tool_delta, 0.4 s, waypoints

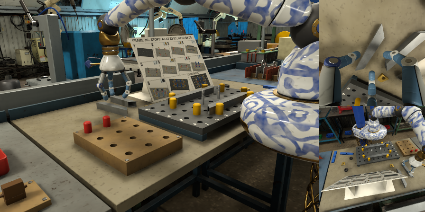R -175 232 918, 1 100 0, 63 -1 78, 62, tips 0 -39 147, 34 19 147, -33 20 147. Base. Camera 298, -1 29 96, 100 2 0

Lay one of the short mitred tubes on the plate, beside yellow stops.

R500499547500501500501t500500500i500500500m499500500 B500500500
